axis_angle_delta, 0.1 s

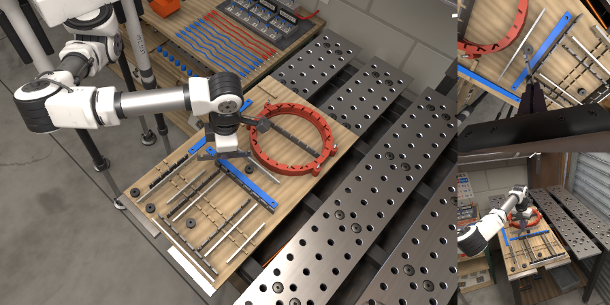R 714 92 114, 0 -1 -100, 86 -51 0, 3. Base. Camera 1077 -176 859, -41 32 -85, 60 80 1

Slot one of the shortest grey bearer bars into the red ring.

position: 1.7 4.8 -0.1; rotation: 0.01 -0.02 -1.00 16.9; gripper: 0.0
